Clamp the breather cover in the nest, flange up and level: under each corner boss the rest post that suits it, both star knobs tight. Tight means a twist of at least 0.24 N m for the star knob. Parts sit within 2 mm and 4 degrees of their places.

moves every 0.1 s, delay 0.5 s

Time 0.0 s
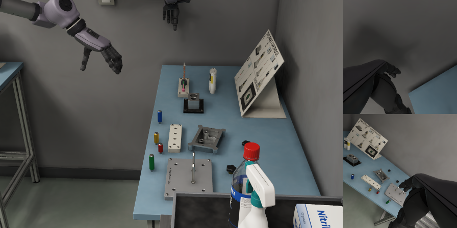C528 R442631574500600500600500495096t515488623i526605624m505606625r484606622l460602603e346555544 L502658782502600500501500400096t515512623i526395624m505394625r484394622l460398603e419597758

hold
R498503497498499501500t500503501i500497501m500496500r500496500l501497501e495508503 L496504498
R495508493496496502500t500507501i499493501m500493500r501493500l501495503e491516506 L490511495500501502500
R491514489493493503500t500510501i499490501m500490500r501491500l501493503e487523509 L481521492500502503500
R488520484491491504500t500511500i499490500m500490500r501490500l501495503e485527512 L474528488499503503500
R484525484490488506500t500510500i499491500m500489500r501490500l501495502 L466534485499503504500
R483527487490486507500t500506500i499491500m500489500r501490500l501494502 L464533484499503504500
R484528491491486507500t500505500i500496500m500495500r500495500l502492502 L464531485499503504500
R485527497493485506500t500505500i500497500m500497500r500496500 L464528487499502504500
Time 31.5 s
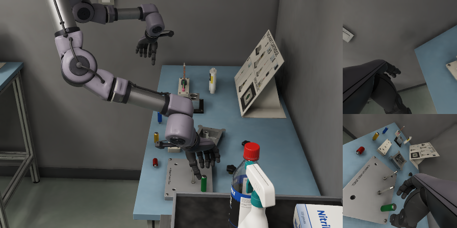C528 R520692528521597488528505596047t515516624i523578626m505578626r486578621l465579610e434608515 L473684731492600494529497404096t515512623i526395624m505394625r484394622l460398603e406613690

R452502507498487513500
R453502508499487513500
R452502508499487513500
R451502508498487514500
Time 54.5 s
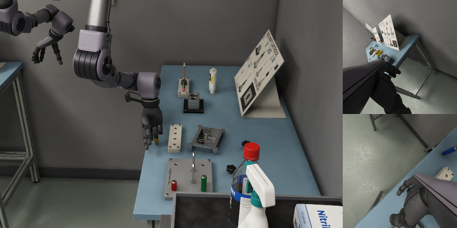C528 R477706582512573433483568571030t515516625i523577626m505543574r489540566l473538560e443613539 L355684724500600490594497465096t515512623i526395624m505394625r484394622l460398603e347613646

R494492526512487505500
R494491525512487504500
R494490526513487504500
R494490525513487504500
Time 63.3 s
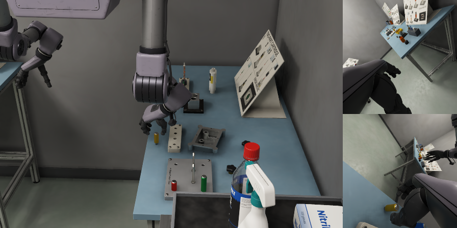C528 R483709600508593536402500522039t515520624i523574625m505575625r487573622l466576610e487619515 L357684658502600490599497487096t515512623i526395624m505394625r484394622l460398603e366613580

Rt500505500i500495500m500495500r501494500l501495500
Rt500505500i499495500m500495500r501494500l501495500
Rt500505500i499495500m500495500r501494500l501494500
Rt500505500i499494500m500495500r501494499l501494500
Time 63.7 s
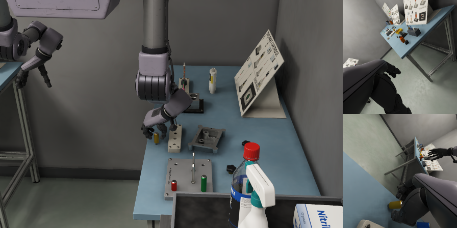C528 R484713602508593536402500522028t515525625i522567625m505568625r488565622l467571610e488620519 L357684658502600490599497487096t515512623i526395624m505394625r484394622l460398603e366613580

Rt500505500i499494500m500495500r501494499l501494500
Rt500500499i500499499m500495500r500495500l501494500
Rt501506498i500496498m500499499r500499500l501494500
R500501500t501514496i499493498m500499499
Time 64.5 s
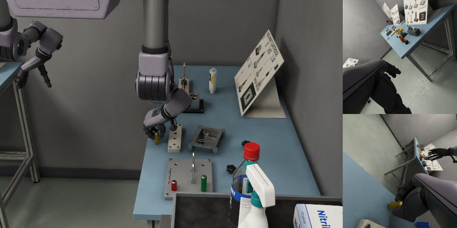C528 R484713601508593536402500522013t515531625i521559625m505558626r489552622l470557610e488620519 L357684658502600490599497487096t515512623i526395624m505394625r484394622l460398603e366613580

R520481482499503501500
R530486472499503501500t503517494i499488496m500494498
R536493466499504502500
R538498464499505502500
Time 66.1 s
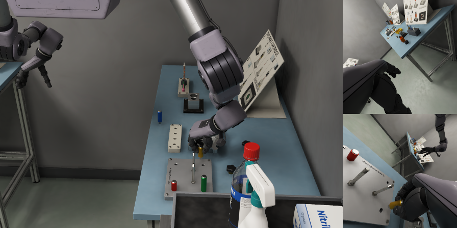C528 R526706562507595530408495539010t514534624i522560626m505560625r489553621l470554610e530599490 L357684658502600490599497487096t515512623i526395624m505394625r484394622l460398603e366613580

R500501500
R501503499501500500500
R501505498502500501500
R501505498502500501500
R501505500
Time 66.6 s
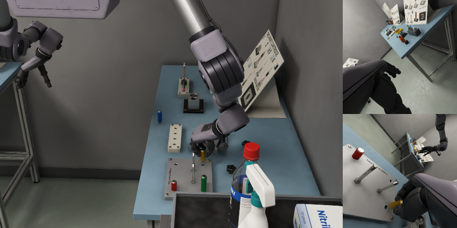C528 R526706562507595530408495539010t514534624i522560626m505560625r489553621l470554610e529599491 L357684658502600490599497487096t515512623i526395624m505394625r484394622l460398603e366613580

R500506500
R500506500t504516495
R500505499
R500505500
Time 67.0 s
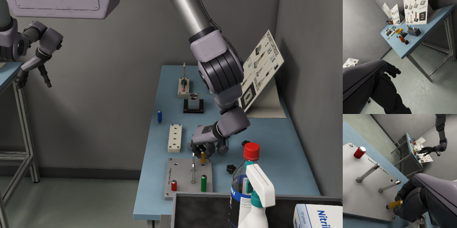C528 R526708561507595532408493539010t514534624i522560626m505560625r489553621l470554610e529600492 L357684658502600490599497487096t515512623i526395624m505394625r484394622l460398603e366613580

R500506500
R500504500
R500500500
hold
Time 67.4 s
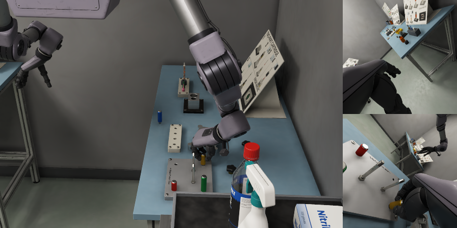C528 R526711561506594532408493538010t515534624i522559626m505559625r489553621l470554610e528602494 L357684658502600490599497487096t515512623i526395624m505394625r484394622l460398603e366613580

hold
hold
hold
hold
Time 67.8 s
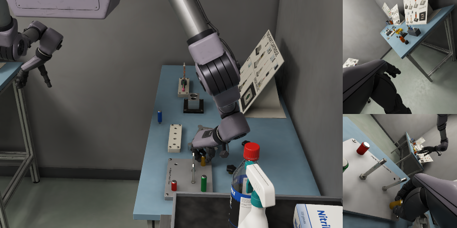C528 R526712561506594532408493539010t516534624i522559626m505559625r489553621l470554610e528602495 L357684658502600490599497487096t515512623i526395624m505394625r484394622l460398603e366613580

Rt501514496i499489497m500495498
Rt501506498i500496498m500498499
Rt501500500i500500499m500501500
Rt500499500i500501500r500501500l500501500
Rm500501500r500502500
Rt500499500i500501500m500501500l500502500
Rt500498500i500502500m500502500r500503500l499503500
Rt500494500i501507500m500506500r499507500l499505500
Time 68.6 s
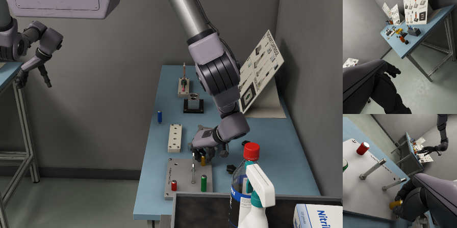C528 R526712561507595532408493539011t515533624i522560626m505560625r489553621l470554610e528602495 L357684658502600490599497487096t515512623i526395624m505394625r484394622l460398603e366613580

Rt500492500i501509500m500508500r499512500l498510500
Rt500490500i501509499m500510500r499515500l497515500
Rt500490500i501509499m500511500r499515500
Rt500492500i501507500r499511500l498510500
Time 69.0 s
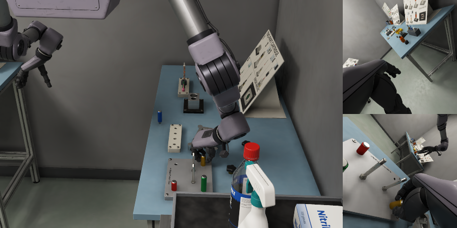C528 R526712561507595532408493539015t515531625i522562626m505562625r489555621l470557610e528602495 L357684658502600490599497487096t515512623i526395624m505394625r484394622l460398603e366613580

Rl498507500
Rr500503500
hold
hold
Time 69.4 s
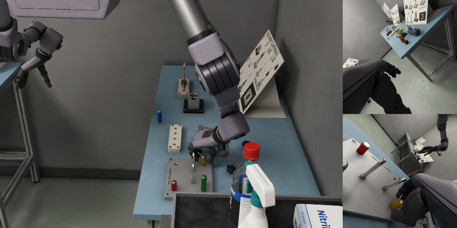C528 R526712562506595532408493539038t515520625i523573625m505573625r487572621l467571610e528602495 L357684658502600490599497487096t515512623i526395624m505394625r484394622l460398603e366613580

R500499500
R500492500
R500483501501499500500
R495476510501497499500
R488474522501496499500
R482481534502496499500
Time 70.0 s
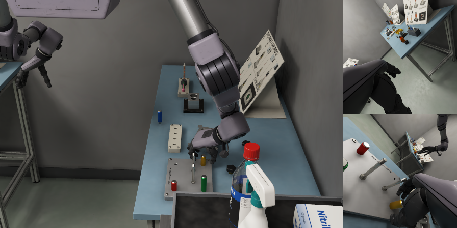C528 R526712562506595532408493539046t515516625i523577626m505578625r486578621l465578610e528602494 L357684658502600490599497487096t515512623i526395624m505394625r484394622l460398603e366613580

R479492540502495499500
R476497545501495498500
R476498546501495498500
R476499545502495499500
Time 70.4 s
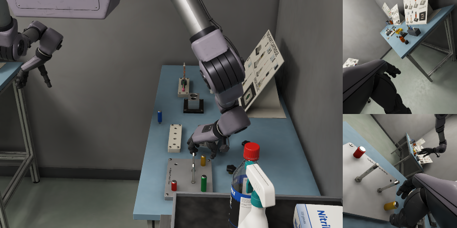C528 R525704565506594533407494536047t515516625i523577626m505578625r486578621l465578610e530599491 L357684658502599490599497487096t515512623i526395624m505394625r484394622l460398603e366613580

R476499545502494499500
R476498545501494498500
R477498545501495498500
R477498544501495499500
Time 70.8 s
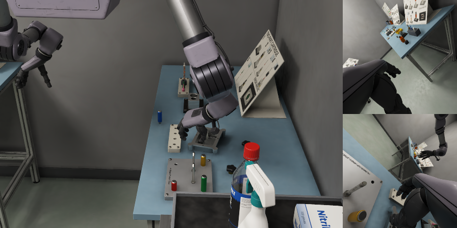C528 R515700583506593535404495529047t515516625i523577626m505578625r486578621l465578610e519609500 L357684658502600490599497487096t515512623i526395624m505394625r484394622l460398603e366613580

R477498544501495499500
R477498545502495498500
R476498546502495498500
R477498543501495499500
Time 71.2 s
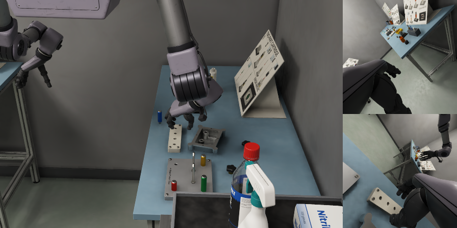C528 R504699603505592538402497520047t515516625i523577626m505578625r486578621l465578610e507618516 L357684658502600490599497487096t515512623i526395624m505394625r484394622l460398603e366613580

R479499539501495499500
R486504527501496499500
R492509515
R497508505
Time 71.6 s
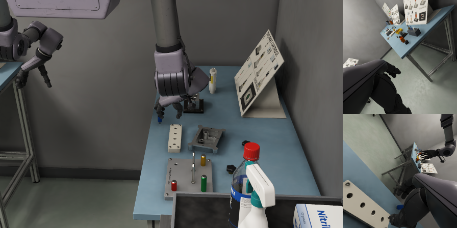C528 R494698622503591541401498512047t515516625i523577626m505578625r486578621l465578610e496621535 L357684658502600490599497487096t515512623i526395624m505394625r484394622l460398603e366613580

hold
R500500500
hold
Rt500502500i500498500m500499500r500499500
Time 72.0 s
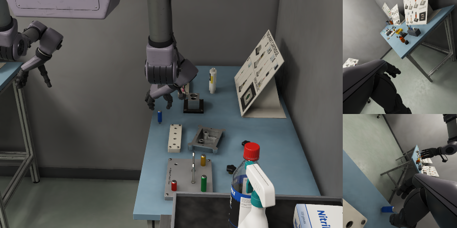C528 R486699637502591542400500505047t515516625i523577626m505578625r486578621l465578610e492620549 L356684658502600490599497487096t515512623i526395624m505394625r484394622l460398603e366613580

R501505502t500506500i500495500m500495500r500496500l501497500
R501511505500500499500i499494500r500495500
R501516508t500505500i499494500m500495500r500495500l501497500
R500519509t500505500i499494500m500495500r500495500l501497500
R501517508i499494500m500495500r500495500l501497500
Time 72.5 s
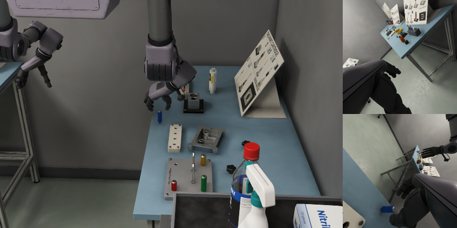C528 R486701638502591542400500506046t515516625i523577626m505577625r486578621l465578610e492620550 L357684658502600490599497487096t515512623i526395624m505394625r484394622l460398603e366613580

R501513506t500504500i499493500m500495500r500495500l501497500
R500507503t500505500i499493500m500495500r500495500l501496500
Rt500505500i499493500m500495500r500495500l501496500
Rt500505500i499493500m500495500r500495500l501495500
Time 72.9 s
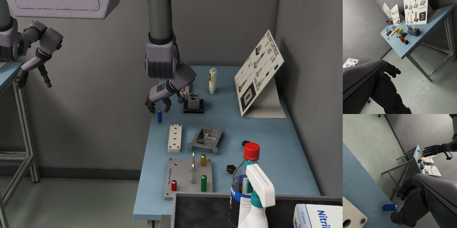C528 R486706640503591542400500506034t515522625i523570626m505572625r487573621l466575610e493618558 L357684658502600490599497487096t515512623i526395624m505394625r484394622l460398603e366613580

Rt500505500i499493500m500495500r500495500l501494500
Rt500505500m500494500r500495500l501494500
Rt500500499i500498499m500494500r500495500l501494500
R500501500t500500499m500497499r500495500l501494500
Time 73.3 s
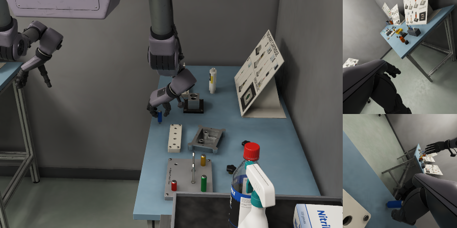C528 R486711643503591542400500506019t515528625i522561626m505564626r488565621l467570610e494616563 L357684658502600490599497487096t515512623i526395624m505394625r484394622l460398603e366613580

Rt501510498i499492498m500499499r501493500l502492500
Rt501518495i499490497r501492500l502491499
R500499500t502522493i499487496m500497498
R500492499i499487495m500494497
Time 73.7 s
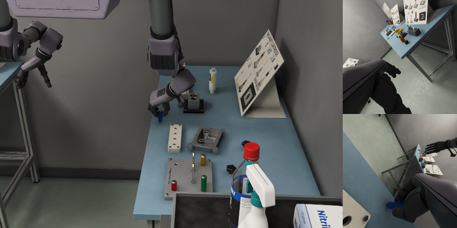C528 R486711643503591542400500506013t515530625i521557627m505558626r488559622l469562610e494616563 L357684658502600490599497487096t515512623i526395624m505394625r484394622l460398603e366613580

R501483497t503517495m500491496
R503480483t503516495
R506482467499500501500i499490496
R509490455
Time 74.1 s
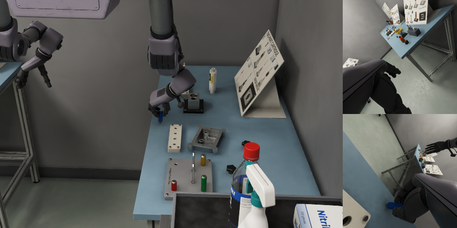C528 R486711643503591542400500506009t514533624i521554626m505560626r489551622l471553609e494616563 L357684658502600490599497487096t515512623i526395624m505394625r484394622l460398603e366613580

R511496451499500501500
R511499448499500501500
R511500447498500502500
R511500448
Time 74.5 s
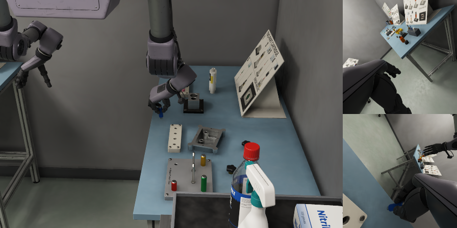C528 R487704637503591542400500506008t514533624i521553626m505560626r489549622l471551609e493620549 L357684658502600490599497487096t515512623i526395624m505394625r484394622l460398603e366613580

R511500448499499501500
R510501447499499501500
R511500448499500501500
R511500448499500501500
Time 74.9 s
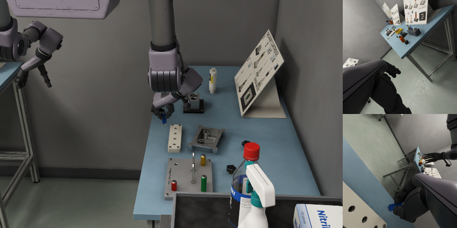C528 R492702615501592540400499506008t514533624i521553626m505560626r489549622l471551609e497621526 L357684658502599490599497487096t515512623i526395624m505394625r484394622l460398603e366613580

R510500448499500501500
R510500451499500501500
R510500454499500501500
R507504467499500501500
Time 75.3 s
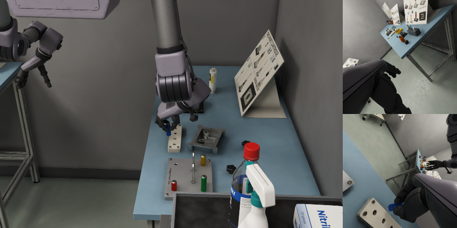C528 R496702592500592538400497505008t514533624i521553626m505560626r489549622l471551609e504616506 L357684658502599490599497487096t515512623i526395624m505394625r484394622l460398603e366613580

R503510483
R501509494
hold
Rt504517495m500491496
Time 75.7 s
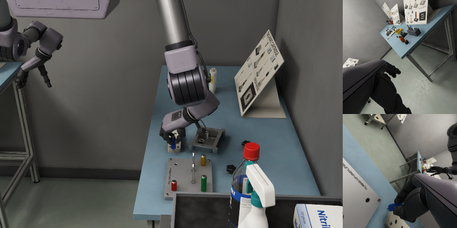C528 R501702570499593537400496505008t514533624i521553626m505560626r489549622l471551609e513606490 L357684658502599490599497487096t515512623i526395624m505394625r484394622l460398603e366613580

hold
hold
R499501499499500500500
R499503498498500501500
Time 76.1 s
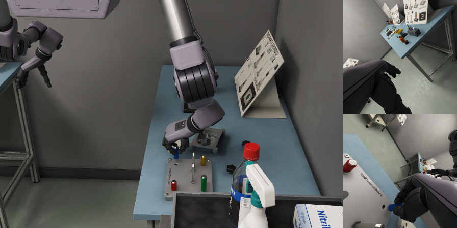C528 R503705563498593536400496505008t514533624i521553626m505560626r489549622l471551609e514605489 L357684658502600490599497487096t515512623i526395624m505394625r484394622l460398603e366613580

R499504498498500501500
R500505499498500500500
R499505499
R499505499
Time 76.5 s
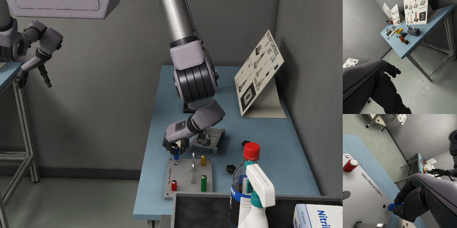C528 R503705563498593536400496505008t515533625i521553626m505559626r489549622l471551609e514606489 L357684658502600490599497487096t515512623i526395624m505394625r484394622l460398603e366613580

R500506499
R500500500
Rt501517494i500494498m500491496l500499500
Rt500513495i499493498m500498500r500501500l500501500
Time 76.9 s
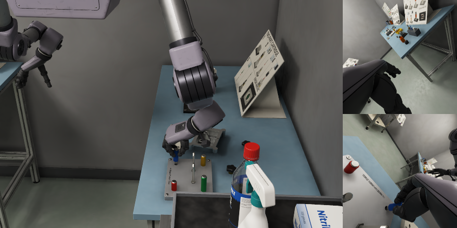C528 R502707562497594533400495506008t515533625i521553626m505559626r489549622l471551609e513607491 L357684658502600490599497487096t515512623i526395624m505394625r484394622l460398603e366613580

Ri499491497m500501501
Rt501511496m500501501
Rt501512496m500499500
hold
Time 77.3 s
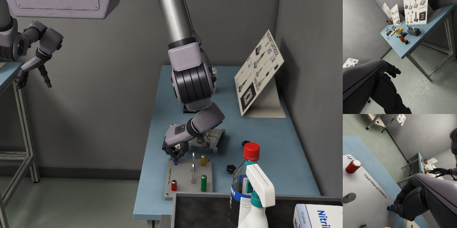C528 R502707562497594533400495506000t517540623i521550624m505553623r489549622l471551609e512607491 L357684658502600490599497487096t515512623i526395624m505394625r484394622l460398603e366613580

Rt501508497i499494497m500500501
Rt500499500i500499499m500502501
Rm500502501
hold
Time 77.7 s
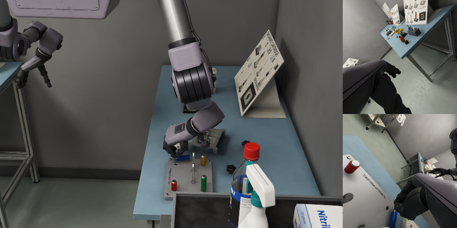C528 R502707562497594533400495506000t515541623i521550625m505552623r489550622l471552609e512607491 L357684658502600490599497487096t515512623i526395624m505394625r484394622l460398603e366613580

hold
Rt501507498i500495498m500499499
R501499500t502511497i499493498m500498499
R503498500498502502500t501503499i500501500m500504501r499506501l499505501
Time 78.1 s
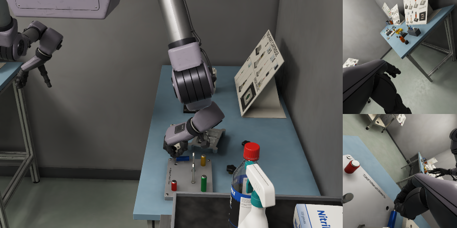C528 R502707562497594533400495506000t515540623i521550625m505553624r489550622l471552609e512607491 L357684658502600490599497487096t515512623i526395624m505394625r484394622l460398603e366613580

R506497501497506503500t500487501i501515501m500515502r499515501l498512502
R510495503496509504500t500476501i502521500m500522501r498525501l496520501
R512494503494512505500t500477501i502519500m500516500r498518500
R514493505493514506500i501515500m500511500r499509499
R515492505493515506500r500505499l498507499
R515492504493515507500
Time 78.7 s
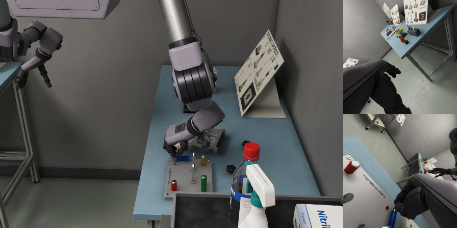C528 R503707562496595532401494508000t515541623i521552625m505555625r489554622l470555610e514606491 L357684658502600490599497487096t515512623i526395624m505394625r484394622l460398603e366613580

R515493503492515507500
R515493504492515506500
R515492505493515506500
R516492504493515506500
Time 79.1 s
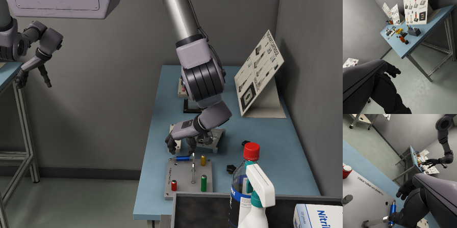C528 R508704563494597524405488528044t515517624i523575626m505576625r487575622l466573610e521604491 L357684658502600490599497487096t515512623i526395624m505394625r484394622l460398603e366613580

R516493503493515506500
R515493504493514507500
R515493504493514507500
R516493505493515506500
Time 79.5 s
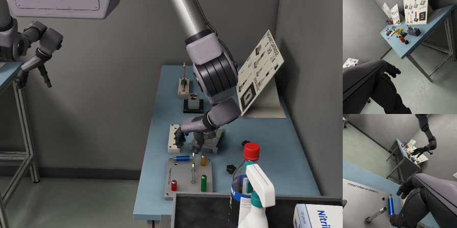C528 R515701565489598514415484551047t515516624i523578626m505578625r486578622l465578609e529600492 L357684658502600490599497487096t515512623i526395624m505394625r484394622l460398603e366613580

R515493504493515506500
R515493504493515506500
R516493503493515506500
R516493503493515506500
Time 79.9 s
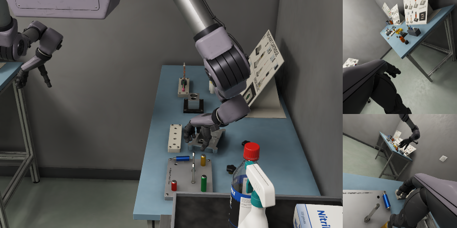C528 R521697566481598506431483570047t515516624i523578626m505578625r486578622l465578609e536597493 L357684658502600490599497487096t515512623i526395624m505394625r484394622l460398603e366613580

R515493503493514506500
R515493504492515507500
R516493504492515507500
R515493503493514506500
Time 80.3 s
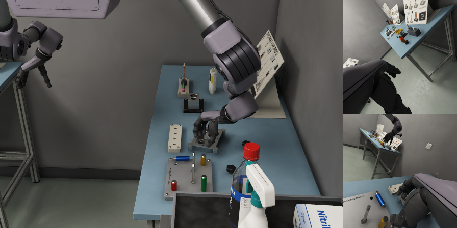C528 R528694568473596500451486586047t515516624i523578626m505578625r486578622l465578609e541593494 L357684658502600490599497487096t515512623i526395624m505394625r484394622l460398603e366613580

R515493503493514506500
R515494503493514506500
R514494503494513505500
R510495502495511504500
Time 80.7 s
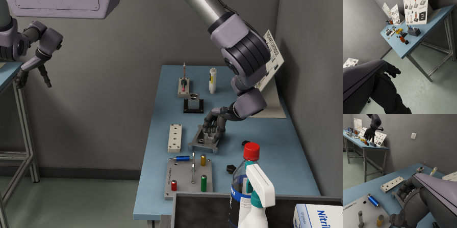C528 R535691569462593496473493596047t515516624i523578626m505578625r486578622l465578609e546589496 L357684658502600490599497487096t515512623i526395624m505394625r484394622l460398603e366613580

R507497501497507503500
hold
R501500501500501500500
R500500500
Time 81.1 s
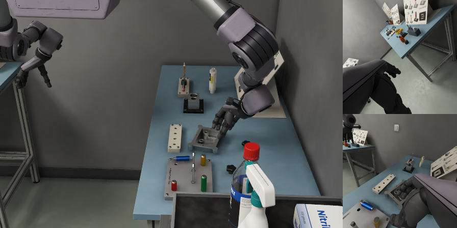C528 R541688571453588495494502600047t515516624i523578626m505578625r486578622l465578609e550585497 L357684658502600490599497487096t515512623i526395624m505394625r484394622l460398603e366613580

hold
hold
B499508499
B497523499
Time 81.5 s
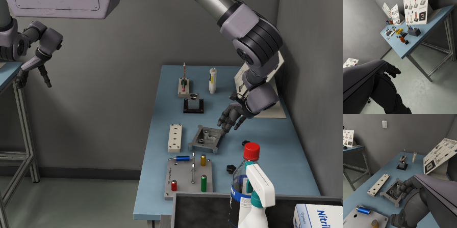C528 R543686571450586497504506600047t515516624i523578626m505578625r486578622l465578609e551584497 L357684658502600490599497487096t515512623i526395624m505394625r484394622l460398603e366613580

B495538498
B494547497
B494546497
B495539498
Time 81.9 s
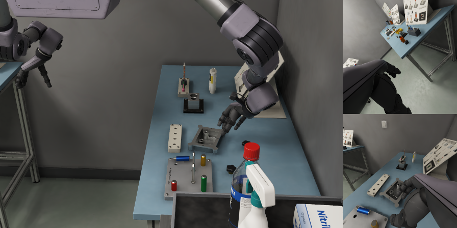C528 R543686571450586497504506600047t515516624i523578626m505578625r486578622l465578609e550584497 L357684658502600490599497487096t515512623i526395624m505394625r484394622l460398603e365613580

B497524499
hold
hold
hold
